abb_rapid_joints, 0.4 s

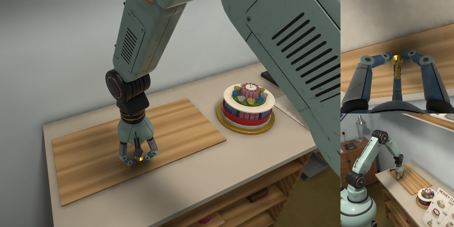R joints -3 37 104 -1 30 -26, 476 27 28, 1 0 -100, 87 50 1, 23, tips 0 -19 146, 17 9 146, -17 10 146. Torso joints 274. Base. Camera 70 250 552, 59 -50 -63, -66 -75 -3
MoveAbsJ [-3.0,36.9,104.5,-0.6,30.0,-26.4], vmax, fine, tool0;
g_MoveTo 22.8;
Set_thumb [0.0,-18.8,146.3];
Set_index [17.3,9.3,146.0];
Set_middle [-17.1,10.0,146.2];
Set_torso [273.8];
Set_base [0.0,0.0,0.0];

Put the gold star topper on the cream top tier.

MoveAbsJ [0.0,32.9,106.1,0.4,32.3,-34.0], vmax, fine, tool0;
g_MoveTo 7.0;
Set_thumb [0.0,-8.6,141.4];
Set_index [4.6,3.1,139.4];
Set_middle [-4.0,2.3,139.6];
